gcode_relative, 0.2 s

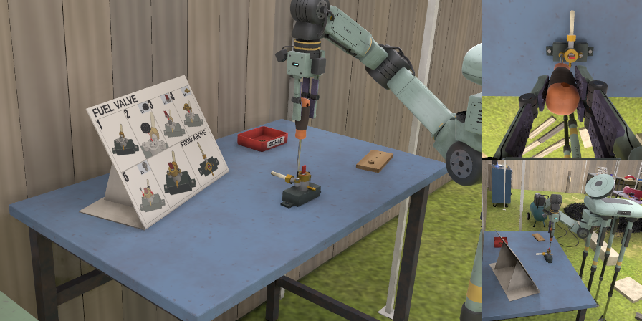R 555 270 242, 0 0 -100, 14 -99 0, 32. Base. Camera -384 1311 631, 70 -63 -35, -66 -75 3

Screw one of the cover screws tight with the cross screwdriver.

G91 G1 X0.3 Y0.1 Z0.1 A0.0 B0.1 C22.1 S0.0
